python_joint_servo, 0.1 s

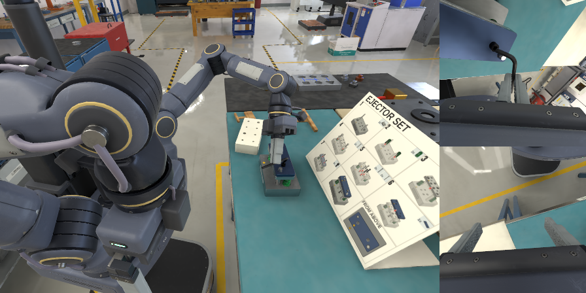R joints -19 -10 -2 103 -19 93 17, 302 -242 281, 0 0 -100, 0 100 0, 110. L joints 56 50 81 99 -32 64 -120, 460 139 142, 3 -67 -74, 51 -63 59, 5. Torso joints 479. Base. Camera 424 -384 589, -19 76 -62, 97 22 -2
right.servo_j([-0.328, -0.178, -0.028, 1.795, -0.339, 1.630, 0.299])
right.gripper.move(0.110)
left.servo_j([0.981, 0.866, 1.418, 1.735, -0.556, 1.110, -2.095])
left.gripper.move(0.005)
torso.move(0.479)
base.move(0.000, 0.000, 0.000)

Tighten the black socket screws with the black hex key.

left.servo_j([0.977, 0.874, 1.408, 1.738, -0.563, 1.101, -2.096])
left.gripper.move(0.000)
